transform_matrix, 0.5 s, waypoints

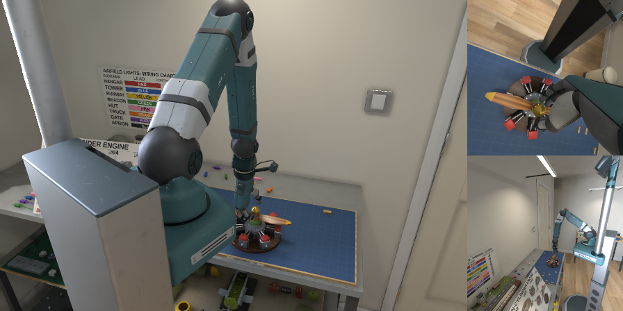R 438 94 128, 60 0 -80, -80 0 -60, 34, tips 15 22 124, 24 71 126, 6 72 125. Base. Camera -278 -458 794, 66 59 -47, 66 -75 -1
matrix: -0.001 -0.799 0.601 0.438 -1.000 0.001 -0.001 0.094 0.000 -0.601 -0.799 0.128; gripper: 0.034; thumb: 0.015 0.022 0.124; index: 0.024 0.071 0.126; middle: 0.006 0.072 0.125
base: 0.000 0.000 0.000

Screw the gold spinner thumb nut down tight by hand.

matrix: 0.088 -0.797 0.598 0.438 -0.996 -0.071 0.052 0.094 0.001 -0.600 -0.800 0.128; gripper: 0.021; thumb: 0.015 0.031 0.124; index: 0.024 0.061 0.126; middle: 0.006 0.063 0.125
